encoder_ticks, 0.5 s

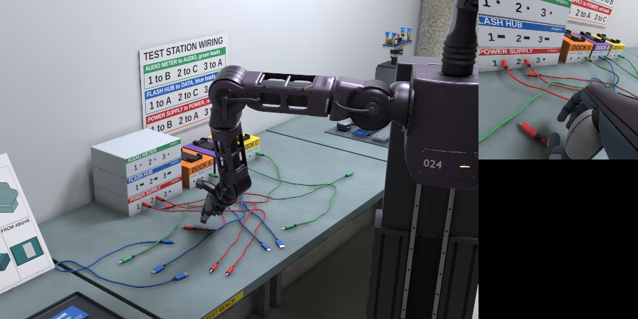R joints 3 97 -107 101 27 -40 -119, -74 -593 883, 11 -44 -89, -97 -24 0, 9, tips 14 24 90, 15 55 91, 5 37 62, -8 34 55, -18 33 50. Torso joints 771. Base. Camera 1336 -141 1642, -90 -22 -37, -24 97 1
2082,3150,832,3201,2360,1589,689,9,14,24,90,15,55,91,5,37,62,-8,34,55,-18,33,50,771,0,0,2048

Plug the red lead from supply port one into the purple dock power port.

2092,3156,899,3156,2622,1603,532,9,14,25,90,15,54,92,5,37,62,-8,34,55,-17,33,49,771,0,0,2048
